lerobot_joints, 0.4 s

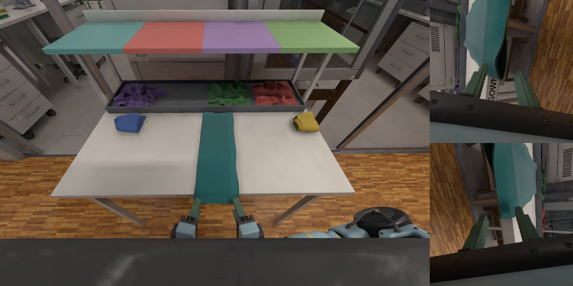R joints 62 31 -114 128 -43 -96 7, 327 -72 798, 91 19 -37, 37 8 93, 45. L joints 25 31 -75 126 -55 -70 -15, 327 59 793, 90 -20 -38, -37 8 -93, 46. Torso joints 433. Base. Head 0 52. Camera 175 0 1337, 62 0 -78, 0 -100 0
{"right_j1.pos": 62.1, "right_j2.pos": 31.4, "right_j3.pos": -113.7, "right_j4.pos": 128.3, "right_j5.pos": -43.4, "right_j6.pos": -96.0, "right_j7.pos": 7.2, "right_grip.pos": 41, "left_j1.pos": 25.1, "left_j2.pos": 31.4, "left_j3.pos": -75.1, "left_j4.pos": 126.3, "left_j5.pos": -54.7, "left_j6.pos": -70.3, "left_j7.pos": -15.1, "left_grip.pos": 42, "t1.pos": 433.1, "forward.pos": 0.0, "left.pos": 0.0, "turn_left.pos": 0.0, "pan.pos": -0.1, "tilt.pos": 51.5}

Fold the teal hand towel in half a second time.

{"right_j1.pos": 64.9, "right_j2.pos": 31.8, "right_j3.pos": -112.2, "right_j4.pos": 126.6, "right_j5.pos": -40.1, "right_j6.pos": -93.0, "right_j7.pos": 8.2, "right_grip.pos": 41, "left_j1.pos": 27.5, "left_j2.pos": 30.5, "left_j3.pos": -73.1, "left_j4.pos": 124.9, "left_j5.pos": -51.0, "left_j6.pos": -69.2, "left_j7.pos": -16.2, "left_grip.pos": 42, "t1.pos": 433.8, "forward.pos": 0.0, "left.pos": 0.0, "turn_left.pos": 0.0, "pan.pos": 0.0, "tilt.pos": 51.4}
